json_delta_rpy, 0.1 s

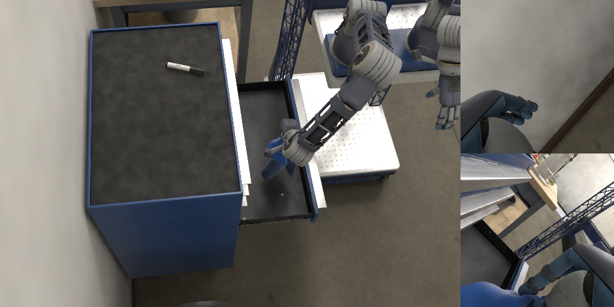R 468 -414 337, -22 2 -97, -97 9 23, 0, tips 2 27 104, 18 36 103, 8 43 108, -12 40 103. L 617 -73 663, 0 0 -100, -100 0 0, 81, tips 13 10 103, 18 -89 104, 3 -89 105, -11 -90 102. Camera 1254 -731 1745, -46 8 -88, 12 99 3

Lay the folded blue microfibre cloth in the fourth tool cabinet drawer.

{"right": {"position": {"x": -0.3, "y": 0.0, "z": -5.0}, "rotation": {"roll": 0.1, "pitch": 0.4, "yaw": 0.0}}}
